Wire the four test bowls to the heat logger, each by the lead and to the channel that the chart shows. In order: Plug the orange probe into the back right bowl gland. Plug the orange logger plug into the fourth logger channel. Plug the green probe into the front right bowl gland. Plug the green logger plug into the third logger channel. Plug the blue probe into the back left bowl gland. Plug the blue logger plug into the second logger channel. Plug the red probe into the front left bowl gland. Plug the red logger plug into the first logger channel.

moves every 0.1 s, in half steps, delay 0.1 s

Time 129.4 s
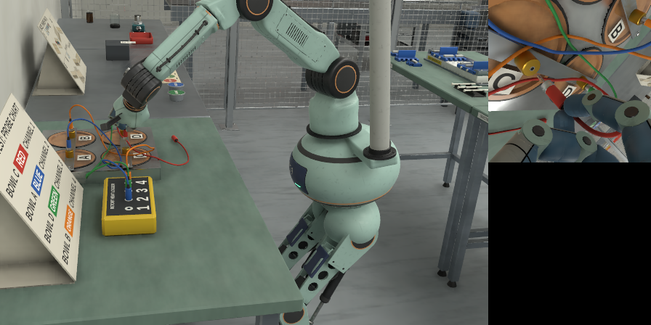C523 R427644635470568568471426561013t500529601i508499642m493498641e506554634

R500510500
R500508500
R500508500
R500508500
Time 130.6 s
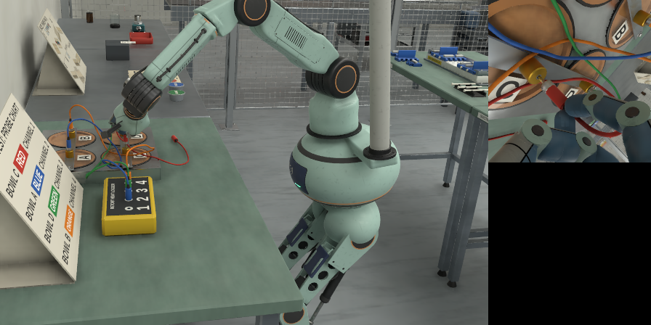C523 R427648635470565570471424559013t500529601i508500642m493499641e504557633

hold
hold
R500504497
R500508497504500502500
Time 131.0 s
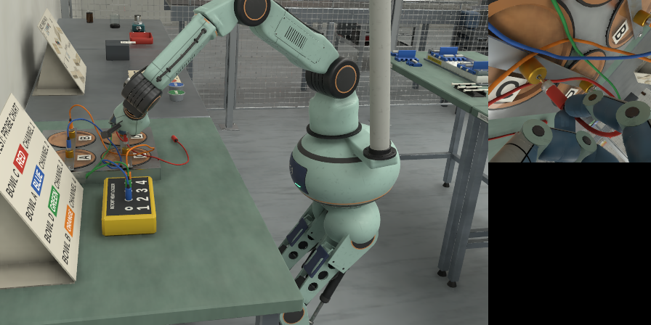C523 R427648635470565570471424559013t500528601i508500642m493499641e504557633

R502512496
R500514497503500500500
R500514500
R500514500
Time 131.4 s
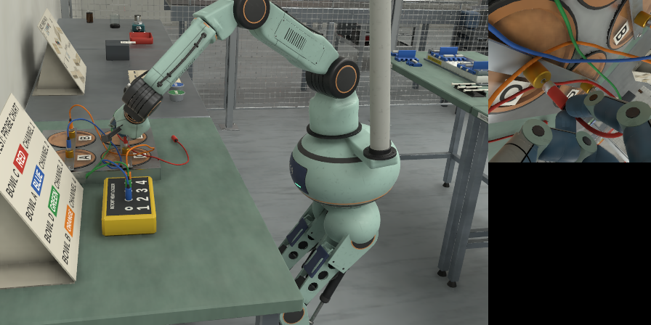C523 R427650634469563571472423557013t500529601i508501642m493500641e504559631

R502516499
R499518498
R500520500t500500501
R500522500m516493489
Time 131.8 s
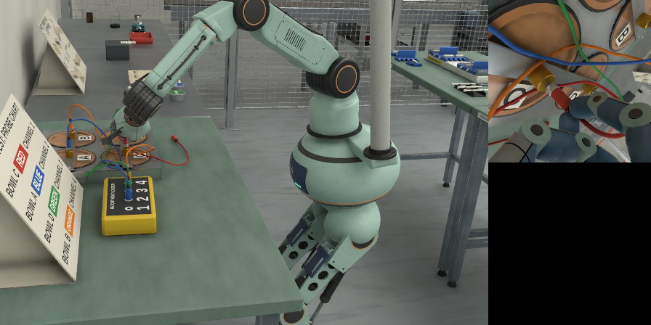C523 R427651633469563571472422557014t500529601i508504643m493503642e503560631

R500518500i483493489
R500522503t500500499
R498520504i483492489
R497514505
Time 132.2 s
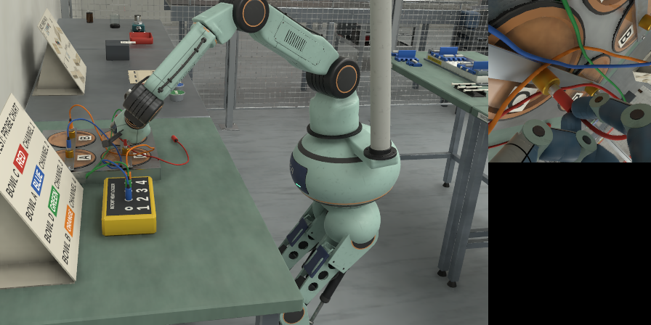C523 R428652633469563571472422556016t500529602i509506643m493506642e503561630

R497508508
R497504508
R497500508
R498500507
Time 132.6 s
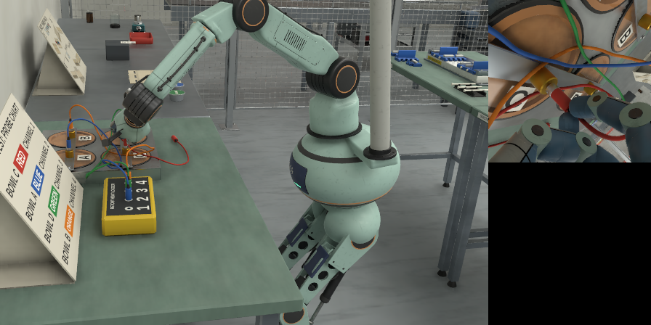C523 R427652634469563571472422556014t500529601i508503642m493503642e503560631

R498502504t500500502
Ri483497490m516496490
Rt500500501
Rt500500498
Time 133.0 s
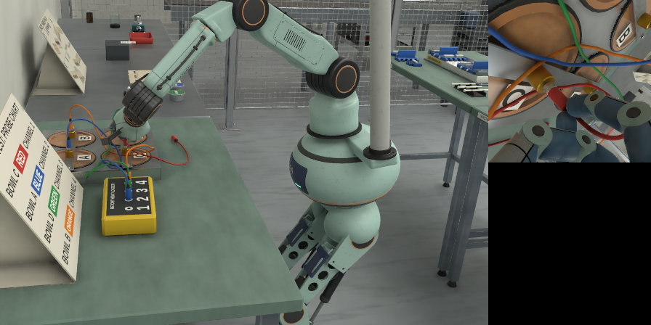C523 R427651634469563571472423557013t500528603i508501642m493501641e503560631

Ri509505500m490506502
Ri508505499m491505500
Ri509505499m491505499
Rt500500501i510506502m489506502
Ri503503504m496504504
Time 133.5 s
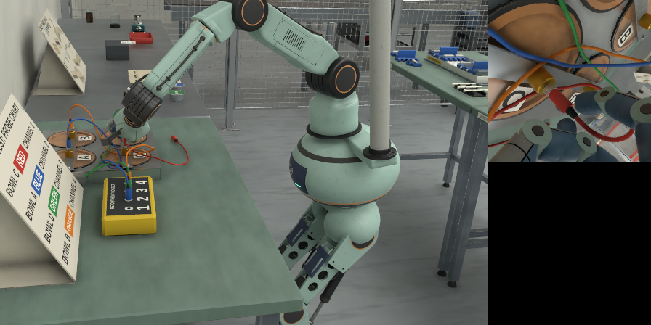C523 R427652634469563571472423557025t500529601i516506641m485505641e503560631

Rt500500502i498501504m501502504
Ri495500503m504500503
Ri496500502
Rm502500501
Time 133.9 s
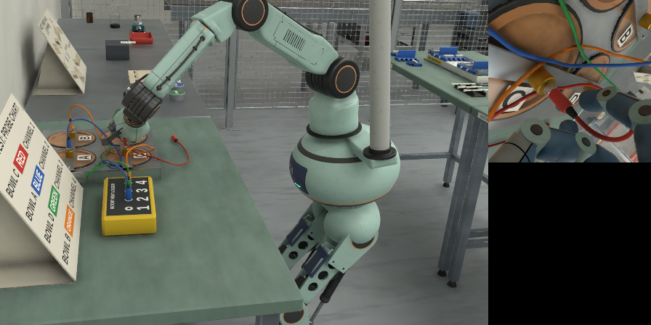C523 R427652634469563571472423557028t500529603i516508646m483509645e503560631

hold
hold
R502484496500498497500
R505466493503494495500
R508458491505488488500
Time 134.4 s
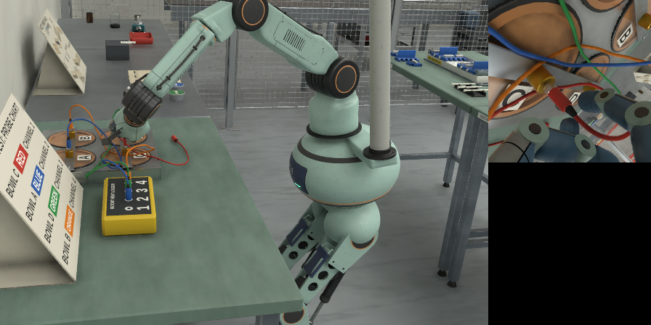C523 R427651634469564571471423557026t500529603i515509646m485509646e504559631

R508458493509480479500
R506460495512474474500
R507458496512474474500
R510458499512476474500
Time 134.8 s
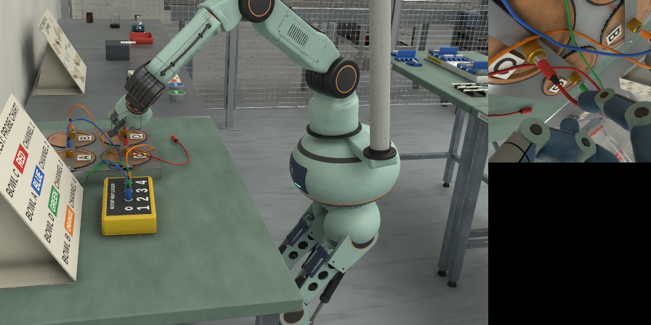C523 R428642633468563570456424549026t500529603i515509646m485509646e507554632

R511460501512476474500
R511460504512474474500
R511460507510474475500
R513460512510476475500
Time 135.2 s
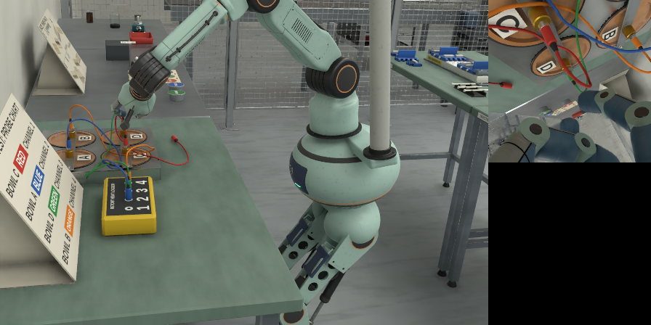C523 R431632632467563570432433529026t500529603i515509646m485509646e511548635

R515462514512476474500
R516466518512476474500
R517468523512474474500
R518470527512474474500
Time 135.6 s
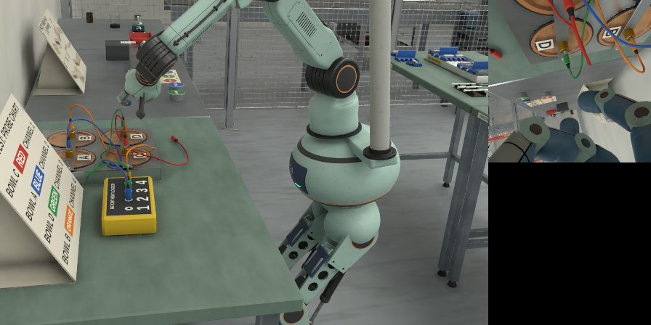C523 R434624635466564569416446509026t500529603i515509646m485509646e516542639

R519472528512476474500
R519474528513476475500
R520478530512474474500
R522482531512476474500
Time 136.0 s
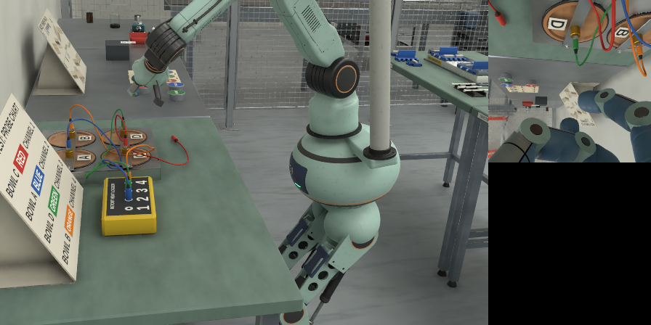C523 R438618641465564568408463487026t500529603i515509646m485509646e522535644

R523484533512476474500
R524488534512476474500
R524492534510476475500
R523496536510474475500
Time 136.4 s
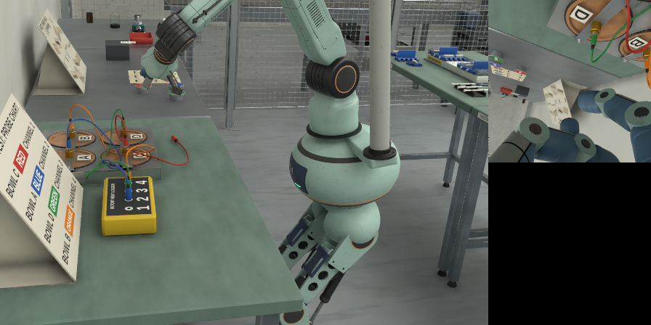C523 R443615649464565567407483467026t500529603i515509646m485509646e527530650

R523498536512476474500
R524502534512476474500
R524508534512476474500
R523512536512474474500
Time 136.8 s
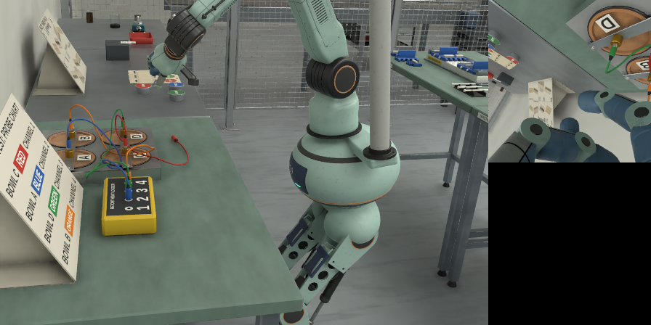C523 R447614655464566566413501451026t500529603i515509646m485509646e533526655

R520516533512474474500
R520520530512476474500
R519524528512476474500
R519526528512474474500
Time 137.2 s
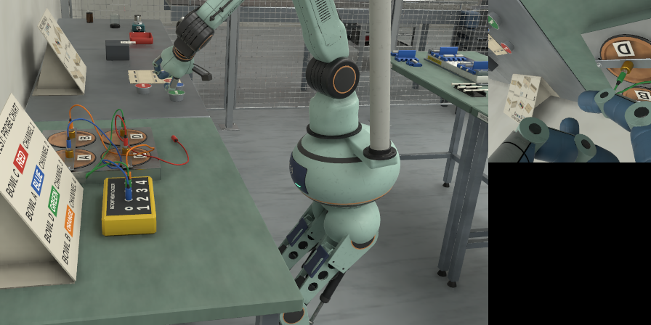C523 R452618663464567565428525435026t500529603i515509646m485509646e536524658

R518528527510474475500
R517530523510476475500
R515532521512476474500
R513536521512476474500
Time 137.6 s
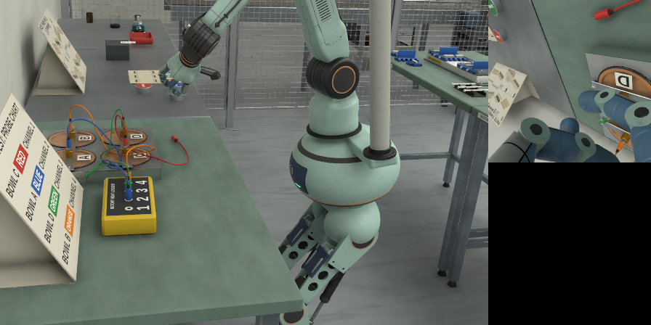C523 R457624669465568564448543426026t500529603i515509646m485509646e537523659

R513536521512476474500
R510536518512474474500
R509538516510474475500
R509538516510474475500
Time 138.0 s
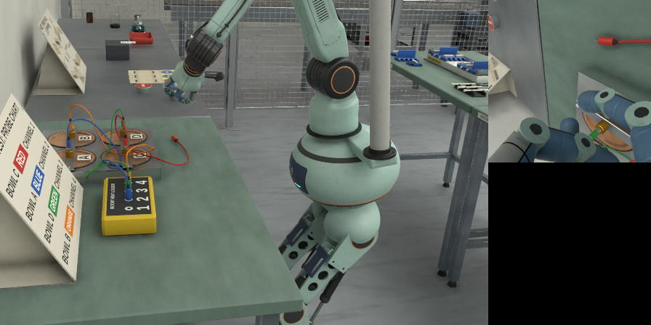C523 R459632674466569564473558423026t500529603i515509646m485509646e534524659

R507540515512474474500
R506540513512476474500
R505542512512476474500
R503542510510474475500
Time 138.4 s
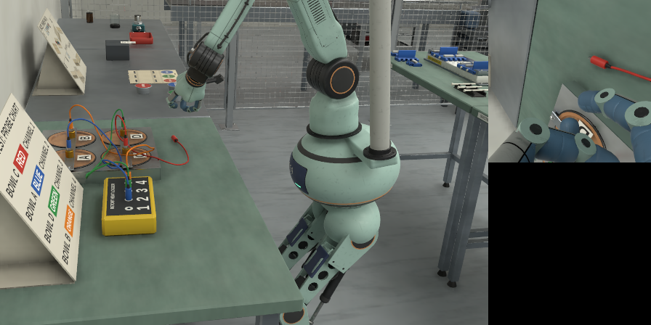C523 R461640677468570563500567426026t500529603i515509646m485509646e530527658

R502540509510474475500
R501538507510478478500
R500536506507484484500
R498536504505490490500
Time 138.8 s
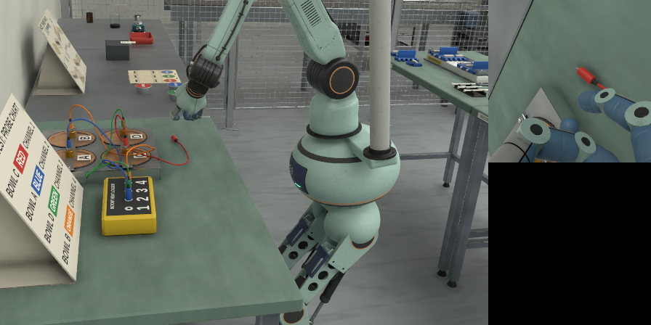C523 R462649679469571563525571434026t500529603i515509646m485509646e524530657

R498534504
R500520503
R501506502
hold
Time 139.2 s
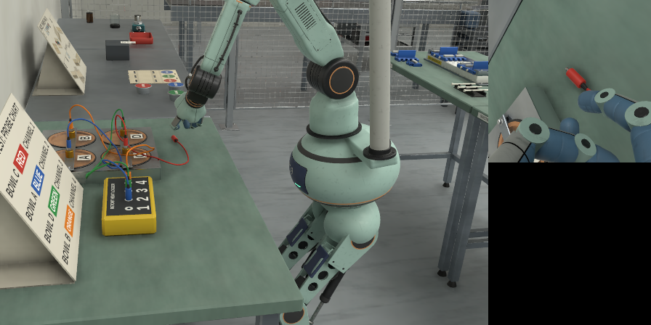C523 R461656680469571564531571437026t500529603i515509646m485509646e518534655

R500500500
R498502501
R492510509500502500500
R487520519
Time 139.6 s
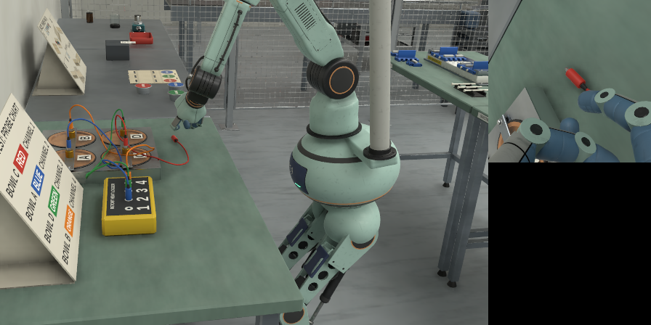C523 R461656680469571564531571437026t500529603i515509646m485509646e518534655

R482536528498504501500
R478546532498506501500
R484546527
R492538515501502502500
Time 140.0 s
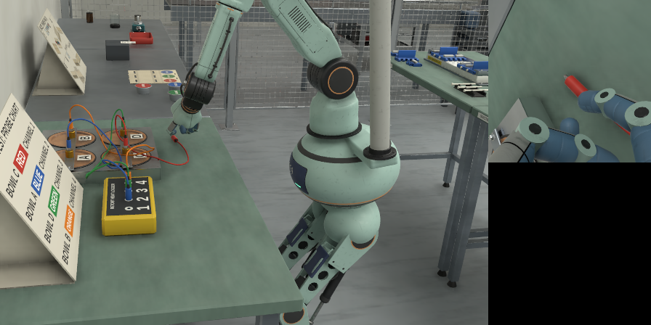C523 R458663685471571564529570435026t500529603i515509646m485509646e511539656

R497530505
R498522501
R498516501
R500512500
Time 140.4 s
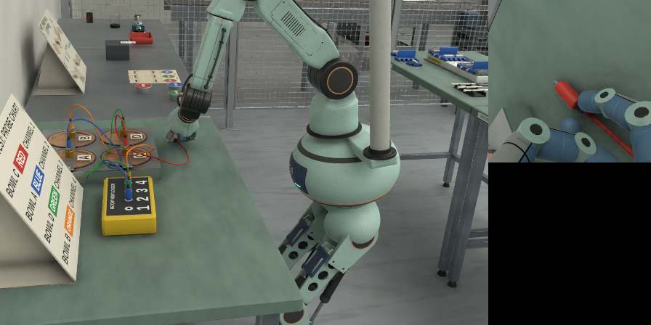C523 R457670687472570565528571435026t500529603i515509646m485509646e506544656

R500510500
R500508500
Ri500502501m500501501
R498506501i501505502m500503502
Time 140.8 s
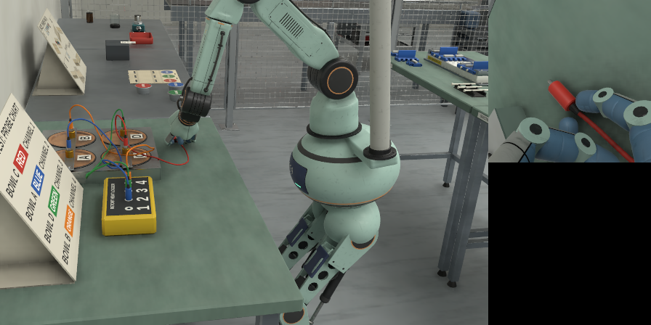C523 R457672687472570565528571435025t500529603i514506646m485507646e504546655

Ri502508503m500505503
Ri502511503m500507504
Ri490501500m510499500
Ri480494489m519493489
Ri481494489
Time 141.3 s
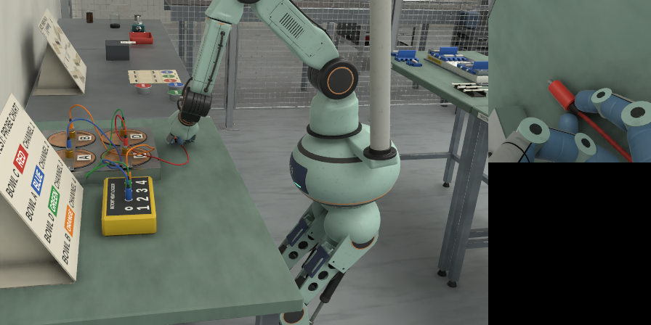C523 R457672687471570565528571435019t500529603i511506646m490505647e504546655

Ri488498492m513497491
Ri489501494m513500493
Ri489501495
hold
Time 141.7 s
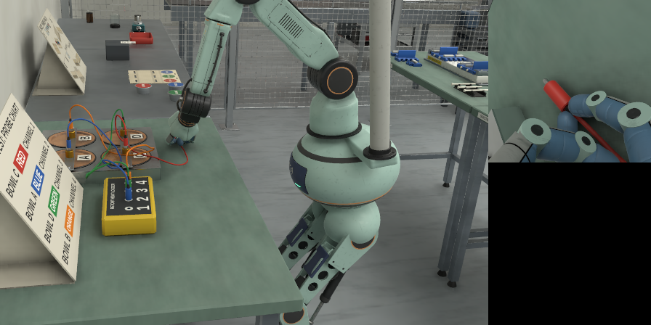C523 R457673688472571565528571435015t500529603i509503644m492503644e504546655

Rt500500498m512499494
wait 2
R502488496
R503476492499500498500
R505458485495504497500
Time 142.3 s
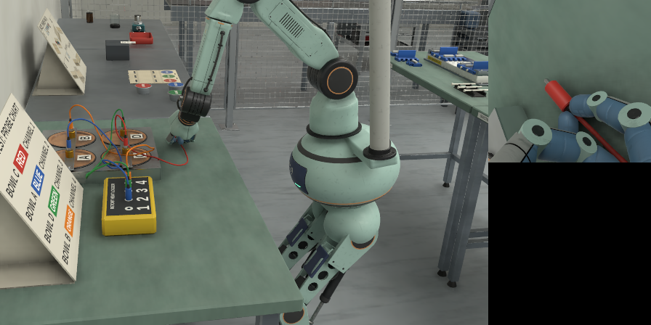C523 R457671687472571565528571435015t500529601i509504644m492503644e505546655

R507442481492510494500
R508420475488516489500
R505406469484520485500
R504398465481520484500
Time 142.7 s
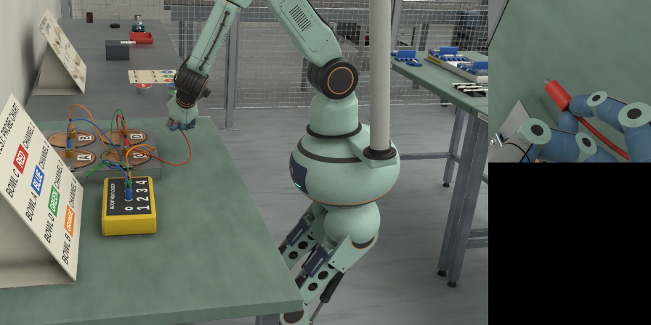C523 R458657682481576562526565428015t500528601i509504644m492503644e514537657

R503398463480518486500
R499398462477516485500
R497398460475516487500
R494404453475516490500
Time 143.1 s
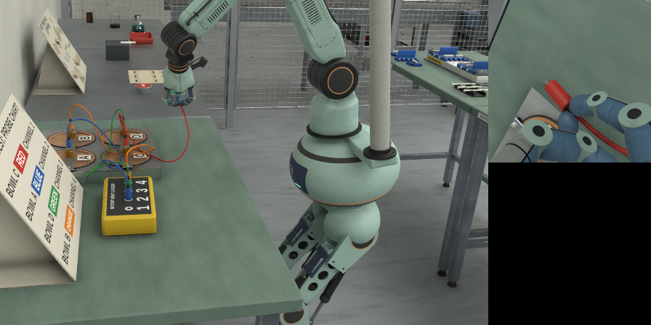C523 R459635674496586550522550416015t500529601i509504644m492503644e527528661

R492410441474514491500
R490424427474514491500
R488438415472512492500
R486454407471512493500
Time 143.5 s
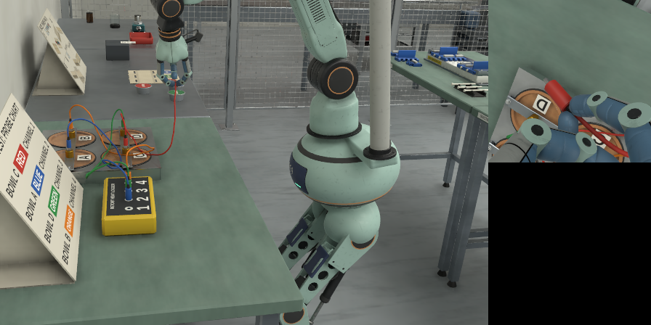C523 R457617660506594533515532406015t500529601i509504644m492503644e532525662

R488464403471512493500
R487474398470510496500
R485482397472510498500
R487488395470510499500
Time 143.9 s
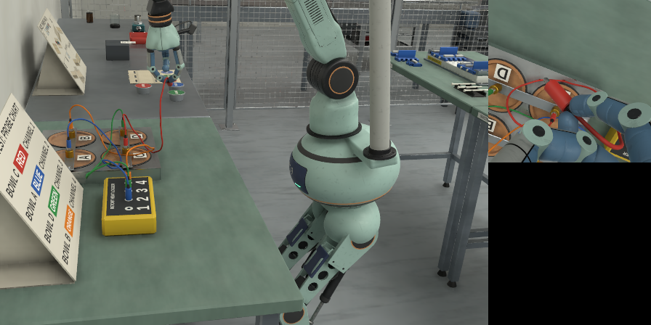C523 R454610638510599512508511401015t500528601i509504644m492503644e529527659

R487492395469512500500
R485498394469510500500
R485500394470510502500
R485504394470510505500
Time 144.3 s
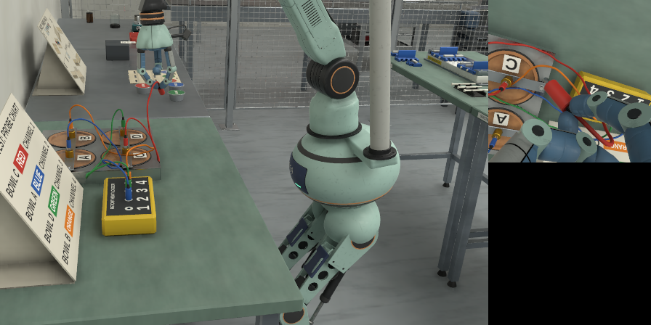C523 R452608614510599490501490401015t500529601i509504644m492503644e525530655

R487504395470510505500
R490506396470510505500
R488510394470512508500
R485514394470512508500
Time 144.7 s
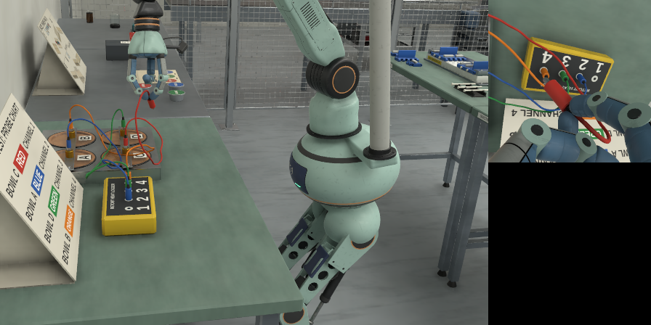C523 R449609591505595469495469405015t500528601i509504644m492503644e522533651

R487518395470512508500
R487526398471512509500
R489536401474514509500
R491560416474514509500
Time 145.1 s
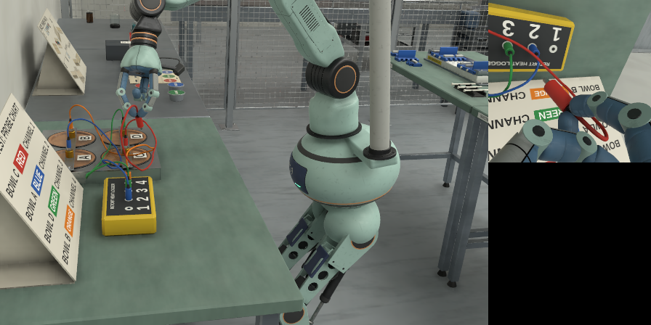C523 R446613568496587450489450414015t500529601i509504644m492503644e520536646

R492582433471514509500
R494598453471514509500
R495602473475516511500
R497596487479514510500
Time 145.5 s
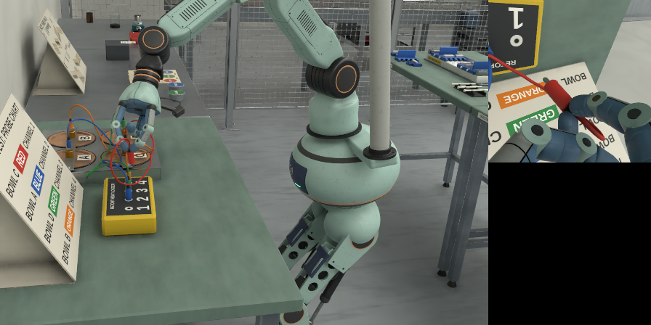C523 R445630554485575435485433427015t500529601i509504644m492503644e516540640

R499580496485510507500
R498560501493506504500
R498542501
R500522500
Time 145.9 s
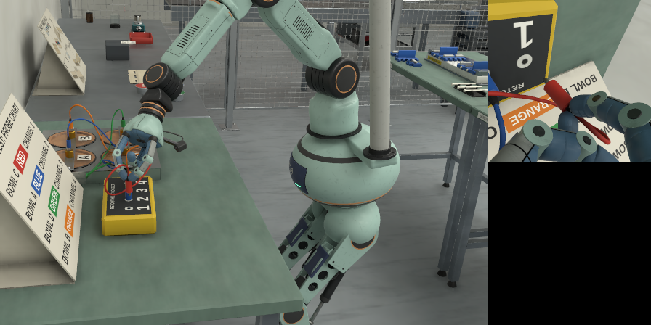C523 R444645553478568430484427434015t500528601i509504644m492503644e512546637

R500508500
hold
hold
R501504502498500501500
R501508502497500503500
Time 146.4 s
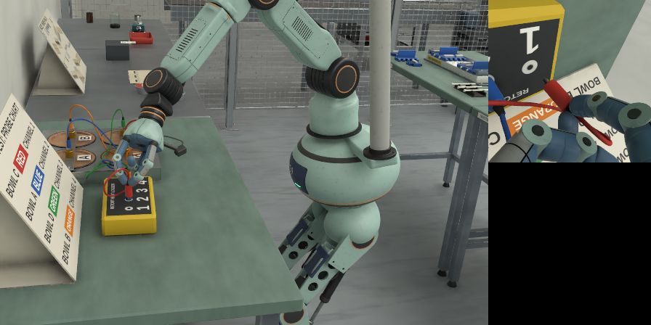C523 R444647553478568430484427434015t500529601i509504644m492503644e511547636

R500510503495500504500
R498510504495500504500
R500510506495500504500
R501512504495500504500
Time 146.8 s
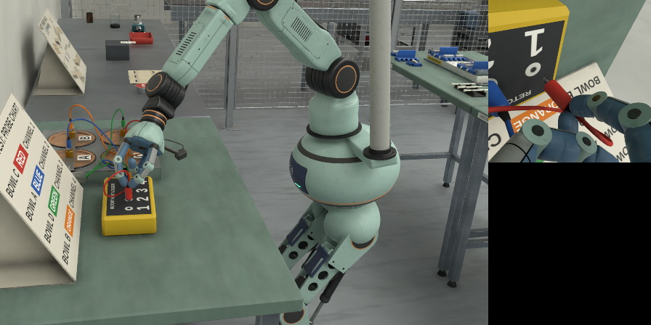C523 R444649553477566428485425436015t500528601i509504644m492503644e510548636

R500512503495500504500
R500510503
R501510502
R500508500
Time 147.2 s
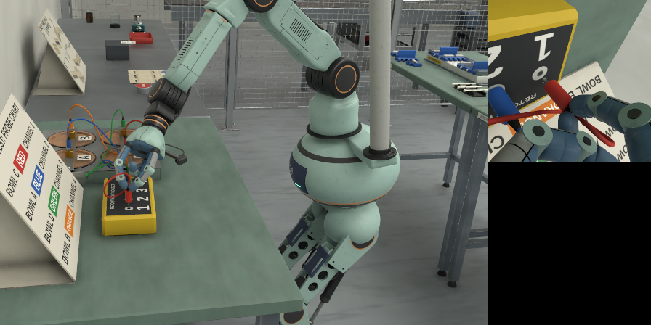C523 R444651554475563427487423438015t500529601i509504644m492503644e509549636

R500508500
R500508500
R500510500
R500508500
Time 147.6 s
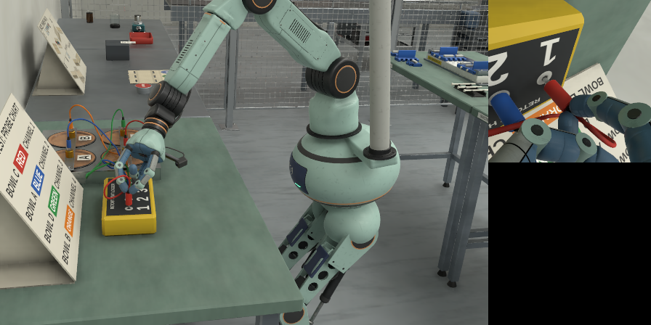C523 R444653554475563427487423438015t500529601i509504644m492503644e509550636

R500500500
hold
hold
hold
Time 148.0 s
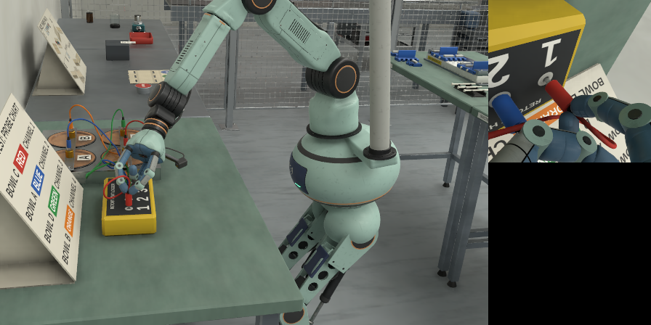C523 R444653554475563427487423438015t500528601i509505644m492504644e508550636

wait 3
R500504500
R501508502500502503500
R501512502
R501514502
